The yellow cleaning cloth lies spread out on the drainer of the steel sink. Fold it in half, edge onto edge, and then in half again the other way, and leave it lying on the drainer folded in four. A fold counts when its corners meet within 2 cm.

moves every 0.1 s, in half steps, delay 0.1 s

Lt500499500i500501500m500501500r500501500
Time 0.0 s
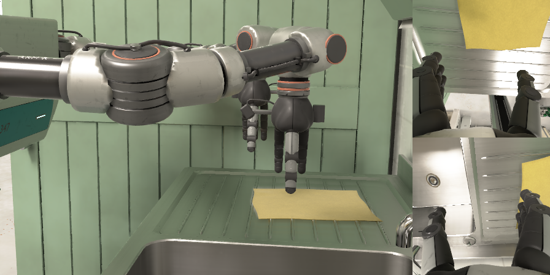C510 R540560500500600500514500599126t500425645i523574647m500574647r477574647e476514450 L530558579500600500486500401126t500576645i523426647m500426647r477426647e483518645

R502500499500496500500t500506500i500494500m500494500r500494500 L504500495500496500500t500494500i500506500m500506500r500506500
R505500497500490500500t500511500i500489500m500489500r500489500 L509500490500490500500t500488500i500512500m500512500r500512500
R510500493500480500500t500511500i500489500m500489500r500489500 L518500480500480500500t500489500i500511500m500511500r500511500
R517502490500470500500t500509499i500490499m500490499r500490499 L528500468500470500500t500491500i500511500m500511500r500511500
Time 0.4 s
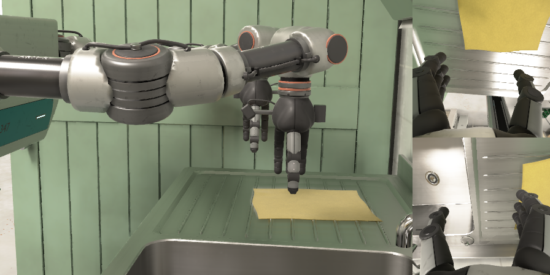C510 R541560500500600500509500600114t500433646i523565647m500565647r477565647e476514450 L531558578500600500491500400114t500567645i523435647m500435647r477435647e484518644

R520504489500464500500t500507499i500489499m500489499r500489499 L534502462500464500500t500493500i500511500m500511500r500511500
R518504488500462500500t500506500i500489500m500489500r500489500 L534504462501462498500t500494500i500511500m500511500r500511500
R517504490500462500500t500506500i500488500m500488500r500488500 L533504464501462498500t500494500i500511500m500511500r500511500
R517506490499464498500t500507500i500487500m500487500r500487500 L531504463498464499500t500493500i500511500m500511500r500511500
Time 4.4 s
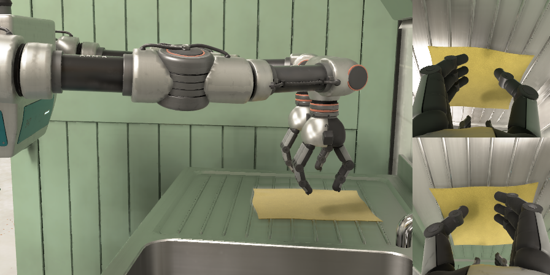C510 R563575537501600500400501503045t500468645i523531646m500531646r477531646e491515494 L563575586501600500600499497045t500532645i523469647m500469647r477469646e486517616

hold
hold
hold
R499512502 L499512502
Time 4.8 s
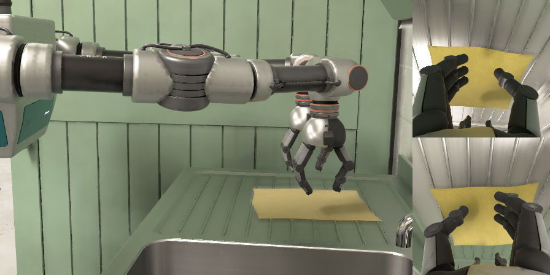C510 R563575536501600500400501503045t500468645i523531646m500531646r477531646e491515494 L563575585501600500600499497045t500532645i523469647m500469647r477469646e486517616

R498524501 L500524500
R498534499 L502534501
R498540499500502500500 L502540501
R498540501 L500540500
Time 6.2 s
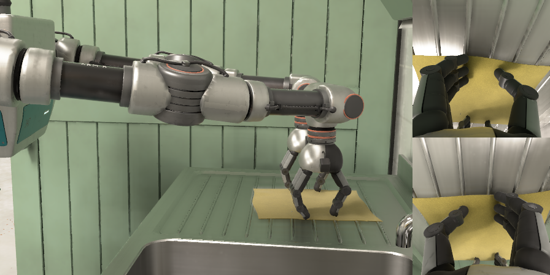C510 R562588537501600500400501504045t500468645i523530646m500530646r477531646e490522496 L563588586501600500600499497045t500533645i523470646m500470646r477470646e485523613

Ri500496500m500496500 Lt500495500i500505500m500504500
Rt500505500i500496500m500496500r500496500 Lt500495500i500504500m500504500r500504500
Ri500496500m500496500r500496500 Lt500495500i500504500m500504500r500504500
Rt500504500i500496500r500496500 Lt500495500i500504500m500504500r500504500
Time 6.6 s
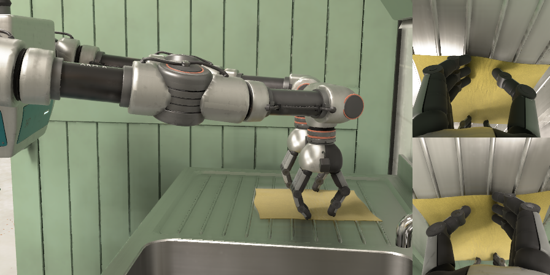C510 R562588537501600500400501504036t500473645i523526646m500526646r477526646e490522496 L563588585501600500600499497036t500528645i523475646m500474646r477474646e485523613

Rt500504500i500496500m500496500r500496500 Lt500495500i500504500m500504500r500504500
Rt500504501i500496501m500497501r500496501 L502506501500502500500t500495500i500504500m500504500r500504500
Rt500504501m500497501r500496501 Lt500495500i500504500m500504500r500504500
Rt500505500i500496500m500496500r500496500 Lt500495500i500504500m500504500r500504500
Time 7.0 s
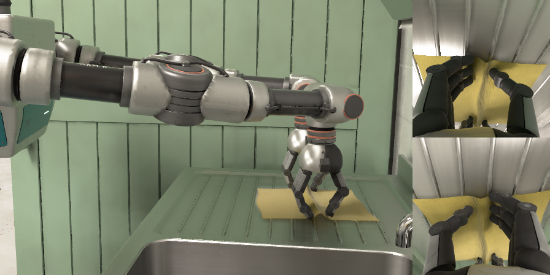C510 R562588537501600500400501504027t500477645i523522646m500522646r477521646e490522496 L563588585501600500600499496026t500523645i523479646m500479646r477479646e485523614

Rt500506500i500495500m500495500r500494500 Lt500495500r500504500
Rt500506500i500495500m500495500r500494500 Lt500495500i500503500m500504500r500504500
Rt500506500i500496500m500496500r500495500 Li500503501m500503501r500504501
Rt500506500i500496500m500496500r500495500 Lt500496501i500503501m500503501r500504501
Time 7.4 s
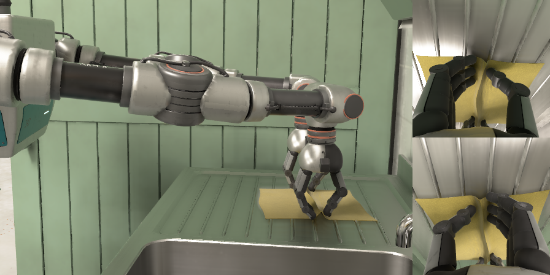C510 R562588537501600500400501504017t500483645i523516646m500517646r477516647e490522496 L563588585501600500600499496016t500517645i523483646m500483646r477484646e485523614

Rt500506500i500496500m500496500r500495500 Lt500496500i500504500m500504500r500504500
Rt500505500i500496500m500496500r500495500 Lt500495500i500505500m500505500r500505500
Rt500505500i500496500m500496500r500495500 Lt500495500i500505500m500505500r500505500
Rt500505500i500496500m500496500r500495500 Lt500496500i500504500m500504500r500505500
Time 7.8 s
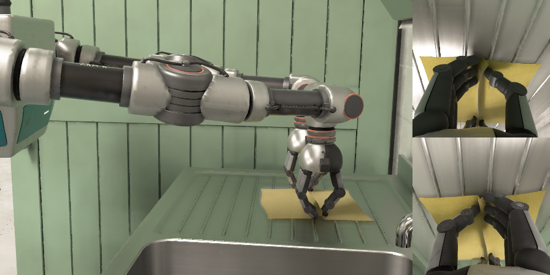C510 R562588537501600500400501504005t500489645i523512646m500512646r477510647e490522496 L563588585501600500600499496007t500513645i523488646m500488646r477489647e485523614

Rt500505500i500496500m500496500r500495500 Lt500496500i500504500m500504500r500505500
Rt500501500i500496500m500495500r500494500 Lt500496500i500504500m500505500r500505500
Ri500495500r500493499 Lt500495500i500504500m500505500r500505500
Ri500495500m500493499 Lt500500499i500505500m500506500r500506500
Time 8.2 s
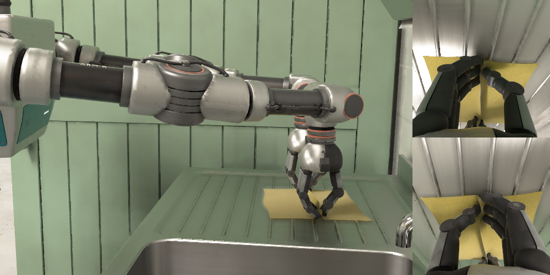C510 R562588537501600500400501504002t500491646i523508647m500511647r477507648e490522496 L563588585501600500600499496001t500510645i523493646m500491647r477494647e485523614

Ri500495500m500493499 Lt500500499i500505500m500501499
Rt500503499i500497500m500498499r500497499 Li500505500
Rt500508497i500498499m500496498r500495498 Lt500493498i500500499m500504498r500503498
Rt500512495i500496498m500494497r500493497 Lt500490496i500501498m500506498r500504497
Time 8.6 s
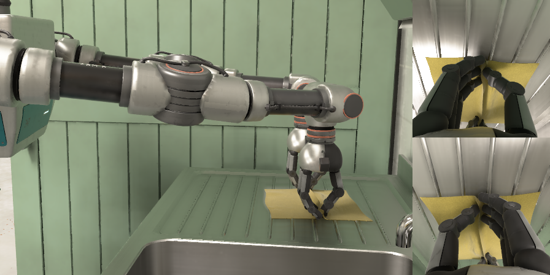C510 R562588537501600500400501504001t500489646i523504647m500508648r477504648e490522496 L563588585501600500600499496001t500511645i523498647m500492647r477498647e485523614

Rt500514494i500495497m500492497r500491496 Lt500487495i500503498m500508498r500506497
Lm500508497
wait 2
Li500501499
hold
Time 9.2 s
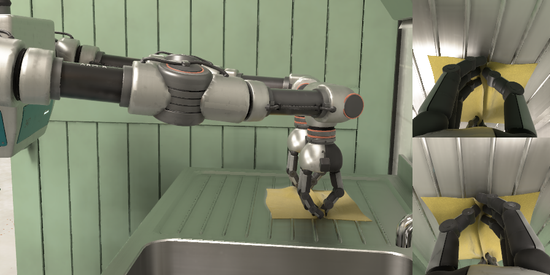C510 R562588537501600500400501503001t500490646i523501645m500509647r477504647e490522496 L563588585501600500600499496000t500510645i523500645m500492647r477498647e485523614

hold
L501506502
R502506499
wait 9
R502496501499500498500t500511495i500499499m500493497r500493497 L501496502501498498500t500489496i500501500r500505498
R502484501498500493500t500510496m500493498 L500484500500498494500t500491496i500499500m500507498r500504498
R502468501499502487500t500509496i500501500r500494497 L500468500499500487500
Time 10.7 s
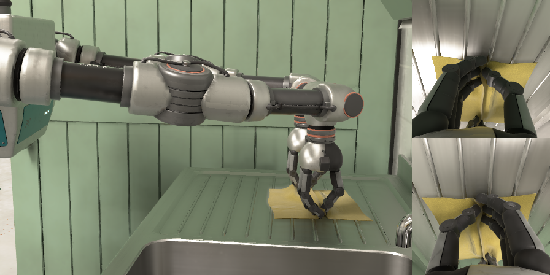C510 R563587537503600500400503503001t500491646i523501645m500509647r477503647e490522495 L564588585503600500600497497000t500510645i523499645m500491647r477498647e485523615

R501452498499502481500t500508497m500494498r500495498 L499452502499500481500t500492497i500499500m500506498r500503498
R503436497499500475500 L504434501497500474500t500493497
R509424498500500469500 L510424501498500470500r500503499
R517420499498500468500t500507497r500496498 L518422501498500468500i500499501
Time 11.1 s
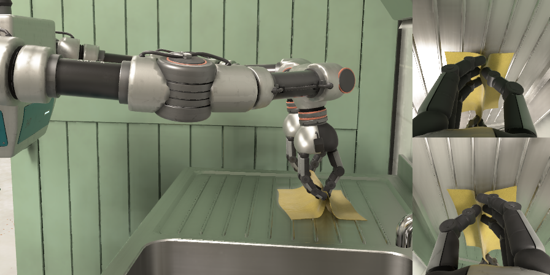C510 R564576537519598499402519504001t500491646i523502645m500510648r477503647e492519483 L565576585519598499598481497001t500510645i523498645m500491648r477498646e484522629

R525422499498500468500 L525422499497500468500
R530428498498500470500 L529426500498500470500t500494498
R530436498499500473500 L529434500499500473500
R523454498500500479500 L523454498500500479500
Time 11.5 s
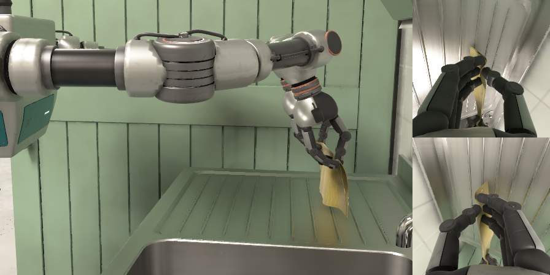C510 R570559537541591498409541503001t500491646i523502645m500510648r477503647e492510475 L571559585541591499591459497001t500510646i523497646m500491648r477498647e482516637

R515472498499500487500i500500501m500495498 L517472499499500487500
R508488500 L510488501
R504496501
hold
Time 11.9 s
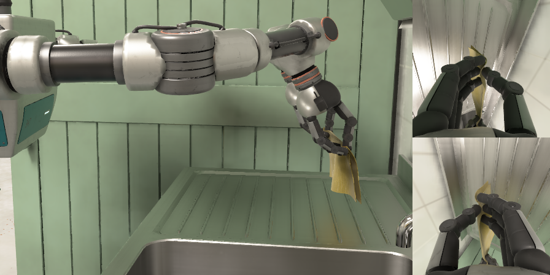C510 R573553536549587498413549503001t500491646i523502646m500510648r477503647e492507473 L574553585548587499587452497001t500510646i523497646m500491648r477498647e482513639

hold
hold
hold
hold
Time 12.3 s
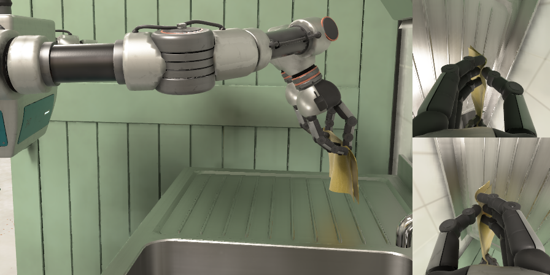C510 R573553536549587498413549503001t500491646i523502646m500510648r477503647e492507474 L574553585548587499587452497001t500510646i523497646m500491648r477498647e482513639

hold
hold
hold
hold
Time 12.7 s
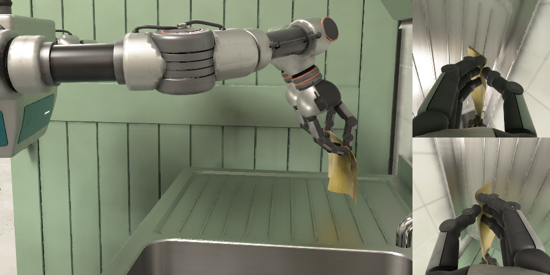C510 R573553536549587498413549503001t500491646i523502646m500510648r477503647e492507474 L574553585548588499587452497001t500510646i523497646m500491648r477498647e482513639

hold
hold
hold
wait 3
R492508500 L489508501
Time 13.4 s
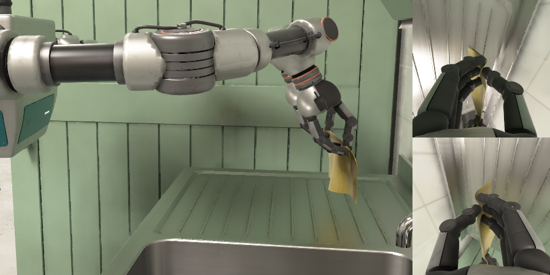C510 R573553536549587498413549503001t500491646i523502646m500510648r477503647e492507474 L574553585548588499587452497001t500510646i523497646m500491648r477498647e482513639

R477516500 L477516502
R458530503 L458532503
R441544502 L441544502
R431556501 L432554504
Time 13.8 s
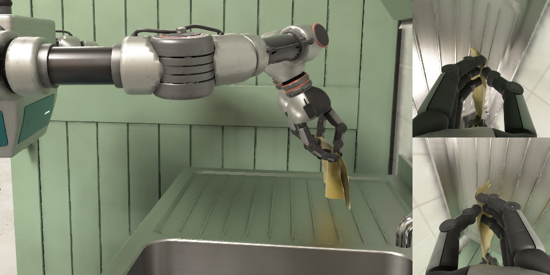C510 R566558537549587498413549504001t500491646i523502646m500510648r477503647e491509470 L567559585549587499587451497001t500510646i523497646m500491648r477498647e481515643

R429562503 L428560505
R429566503 L426566504
R427568502 L428568505
R429562503 L428564505
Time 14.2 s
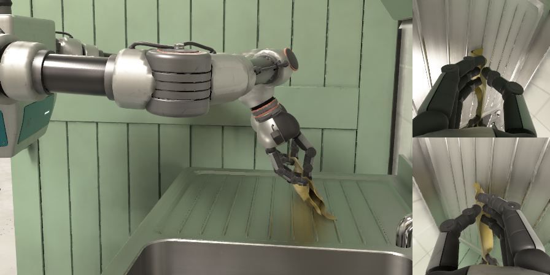C510 R551572537549587498413549504001t500491646i523502646m500510648r477503647e490515463 L551572586549587499587451497001t500510646i523497646m500491648r477498647e476522654

R431556503 L431556503
R434546504 L435544503
R441534504 L441534502
R451524503 L452526501
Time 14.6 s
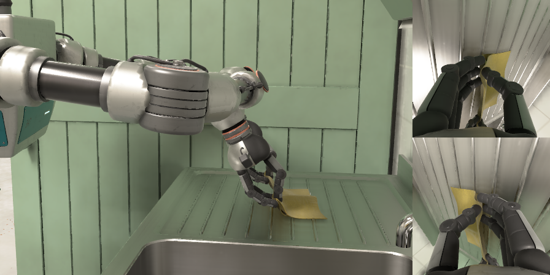C510 R536583538549587498413549504001t500491646i523502646m500510648r477503647e488521459 L536583586549587499587451497001t500510646i523497646m500491648r477498647e470529661

R463516504 L463516500500500500500
R477510502 L475510499
R487506501 L485506500
R494502500
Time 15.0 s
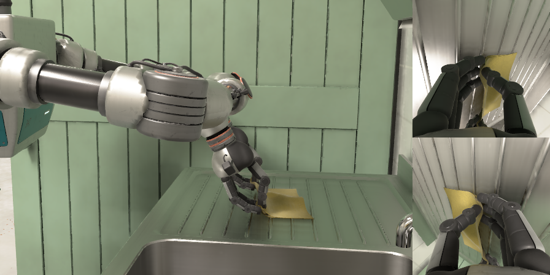C510 R528586538549587498413549503001t500491646i523502646m500510648r477503647e488523458 L529587586549587499587451497001t500510646i523497646m500491648r477498647e468531663

hold
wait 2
Rt500505498i500501500m500496498r500498499
Rt500498499i500507501m500501499r500506500
Rt500491499i500514500m500507499r500514500
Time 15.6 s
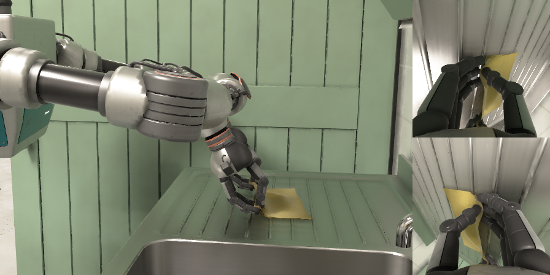C510 R528587538549587498413549504001t500491646i523503646m500510648r477503647e488523458 L529587586549587499587451497001t500510646i523497646m500491648r477498647e468531664

Rt500489499i500515500m500509499r500514499
Rt500490500r500511500
Rt500494500
hold
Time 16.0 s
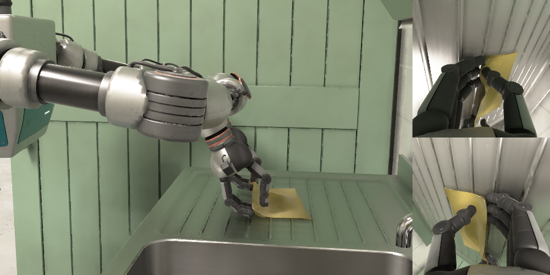C510 R528587538549587498413549504019t500481645i523518646m500518646r477517646e488523458 L529587586549587499587451497001t500509646i523497646m500491648r477498647e468531664

hold
R500498500
R498492499
R494480500
R491468502
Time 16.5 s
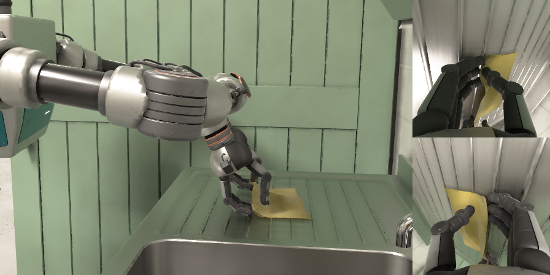C510 R528585538549587498413549503022t500479645i523519647m500519647r477518647e488523458 L529587586549587499587451497001t500509646i523497646m500491648r477498647e468531664

R491464502
R494470500
R496482499
R498492499
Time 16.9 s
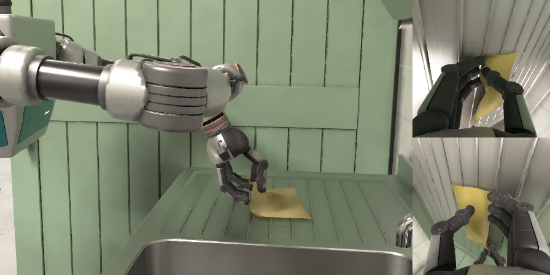C510 R526578539549587498413549504022t500479645i523519647m500519647r477518647e488520457 L529587586549587499587451497001t500509646i523497646m500491648r477498647e468531664

hold
hold
R504500493500504500500t500503500i500497500m500497500r500497500 Lt500493497i500501500
R511502484500510500500t500502500i500499500m500499500r500499500 Lt500489495i500503499m500508497r500505498
R515508475498516499500t500505498i500497499m500497499r500497499 L500500500t500488494i500503498m500509496r500506497
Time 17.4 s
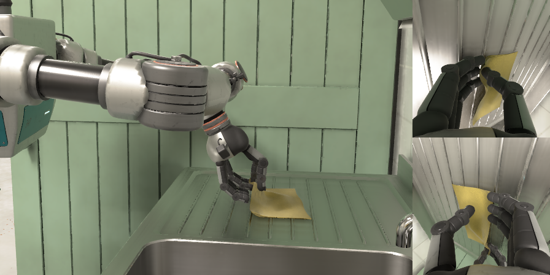C510 R526578538549587497413549505021t500480645i523519647m500519647r477518647e488519457 L529587586549587499587451497001t500509646i523497646m500491648r477498647e468531664

R515516469498520501500t500501500i500499500m500500501r500499500 Li500503498
R512526472498524501500t500503499i500498499m500498499r500498499 Li500502499
R505532481498524501500t500500501i500499500m500499500r500499500
R501532490500518500500t500501500
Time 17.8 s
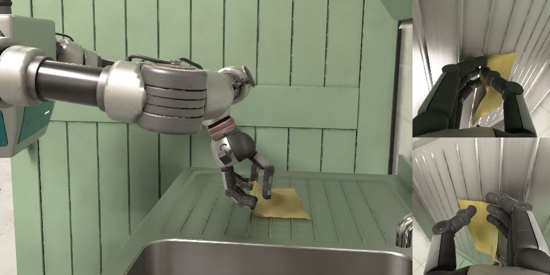C510 R529581532547588489414548517017t500483644i523517646m500517647r477516646e488521457 L529587586549587499587451497001t500509645i523500644m500491647r477499646e468531664

R497526495500514500500t500504499i500498500m500497500r500498500
R499518498500510500500t500500501i500501500m500501500r500501500 L500492500502500501500
R498512499500506500500t500504499i500499500m500498500r500499500 L501482498506500502500
Rt500499501i500500501m500500501r500500501 L501470496513504504500
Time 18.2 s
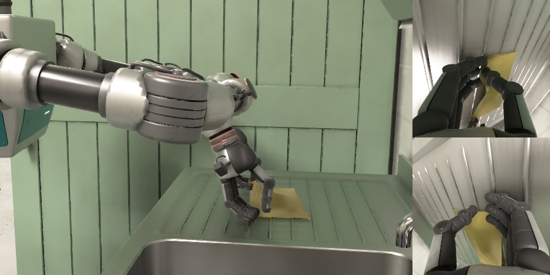C510 R529587530545588484416548526013t500484644i523515646m500515646r477515646e488524458 L529586586549587499587451497001t500509645i523500645m500491647r477499646e468531664

Rt500502499i500499500m500498500r500500501 L504460493520508503500
Rt500498500m500501500r500503501 L513458485525516507500
Rt500498501m500501500r500504502 L520462479530528511500
Rt500498501 L535468472539546515500
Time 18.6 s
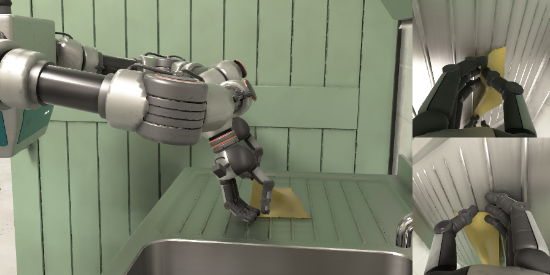C510 R529587530545588483417548527011t500485644i523515646m500514646r477512646e488525459 L530578585546588508588456484001t500509645i523500644m500491647r477499646e473525658

Rr500505502 L545472465545562517500m500510497
Rr500505502 L547480459543568518500
Rr500506502 L542486460538570521500
L534494462528570520500
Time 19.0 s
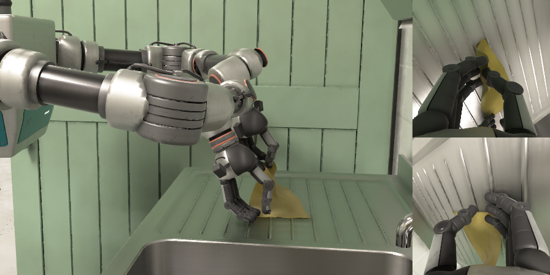C510 R529587530545588483417548527014t500483645i523515646m500515646r477512646e488525459 L538572578540590517576479438000t500509645i523500644m500491648r477499646e481516643

Rr500507502 L527500464518570517500
L522500465511570513500
Rr500507502 L518502464505572512500
Rr500508502 L513504462501572511500
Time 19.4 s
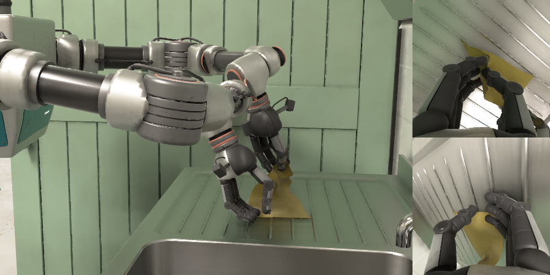C510 R529587530545588483417548528014t500483645i523515646m500515647r477513646e488525459 L545571570535593512535499406000t500509645i523500644m500491648r477499646e483513635

L508504463500570508500
L502504463495568505500
Ri500500501r500508503 L498508464489568503500
Rr500509503 L498510464484566500500
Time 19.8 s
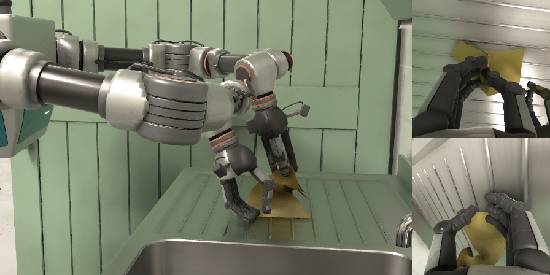C510 R529587530545588483417548528014t500483645i523515646m500515647r477514646e488525459 L546572561531595494483500402000t500509645i523501644m500491648r477499646e483515634

R500504500498500501500 L498512462480566497500
R500504500 L495514457482564491500
Rr500509503 L493516450483560487500
R500504500 L490516445484558483500
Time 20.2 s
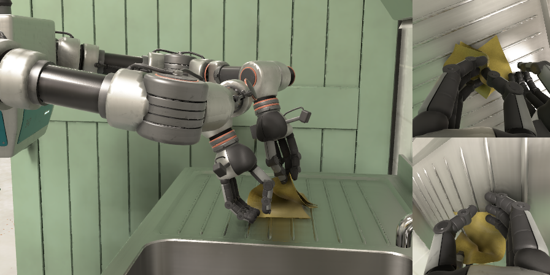C510 R529587530545588483417548527014t500483645i523515647m500515647r477514646e488525459 L546575552524592469438490422000t500509645i523501644m500491648r477499646e482523636

L487518444483556481500
Rr500510503 L486518461486550482500
L486518482492546485500
L485516494494540492500
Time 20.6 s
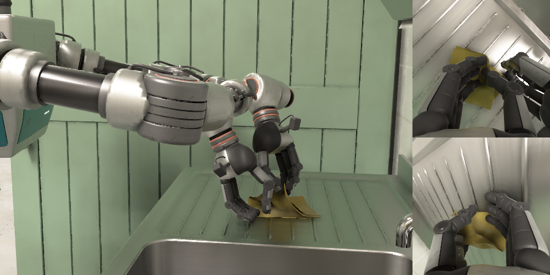C510 R529587530545588483417548527014t500483645i523515647m500515647r477514646e488525459 L543578540518585450411493455000t500508645i523501644m500491648r477500646e481532634

L484516500496536499500
Rr500511503 L486512504497530503500
L490512506499524504500
Rr500511504 L493508504499516504500
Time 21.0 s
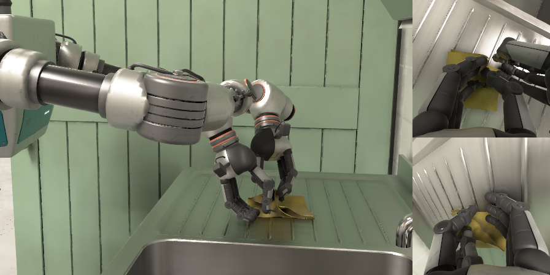C510 R529587530545588483417548527014t500483645i523515647m500515647r477514646e488525459 L539581540506583444402494482000t500508645i523501644m500491648r477502645e480537633

L495504503499510502500
hold
hold
Rr500512503
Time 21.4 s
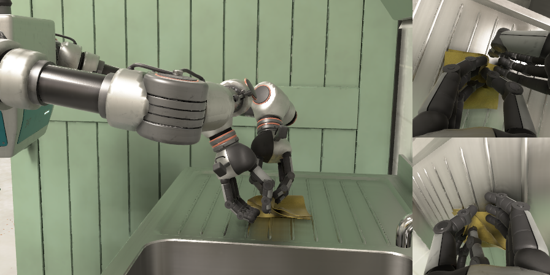C510 R529587530545588483417548528014t500483645i523515647m500515647r477514647e488525459 L538582540500582443401493490000t500508645i523501644m500491648r477502645e480538632

hold
Lr500501499
L498502499t500497497i500494501m500504497r500495501
L496502499t500510500i500483502m500492499r500484502
L496502501t500518501i500482502m500486499r500480502
Rr500512503 L498502501t500519501i500480501m500485499r500478501
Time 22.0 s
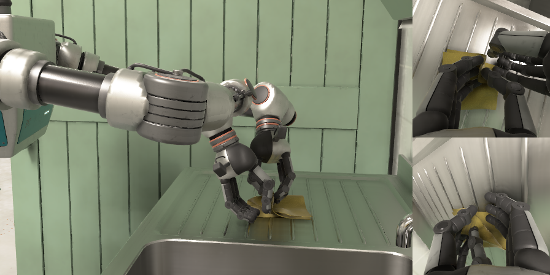C510 R529587530545588483417548528014t500483645i523515647m500515647r477514647e488525459 L537582540500582443401493490006t500511644i523491646m500488647r477493646e479538633

L498502501m500490500
L498502501
Rr500513503 L496504501t500503500
L496502501t500501500
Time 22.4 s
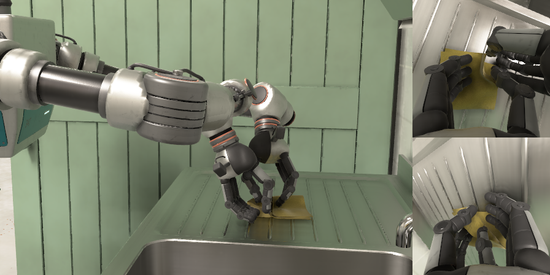C510 R529587530545588483417548528014t500483645i523515647m500515647r477514647e488525459 L536583540500582443401493490034t500527645i523475646m500475647r477476646e479538633

L498498506
L503492513
L503482526
L504472538
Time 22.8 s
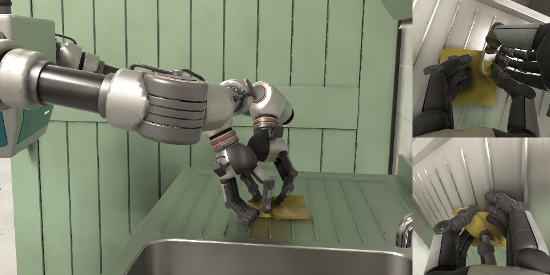C510 R529587530545588483417548528014t500483645i523515647m500515647r477515646e488525459 L536582542500582443401493490034t500527645i523475646m500475647r477475647e479538635

L506460552
L508448560
L511440563
L516436563
